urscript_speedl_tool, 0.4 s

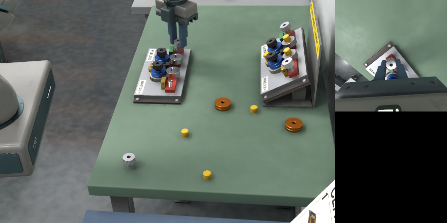R -20 734 1301, 0 100 0, 74 0 -67, 24. Base. Camera 790, -4 60 80, 100 7 0

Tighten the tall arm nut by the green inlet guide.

speedl(in_tool([0.000, 0.000, 0.000, 0.02, 0.00, 2.13]), a=5)
rq_move(222)
set_base([0.000, 0.000, 0.000])
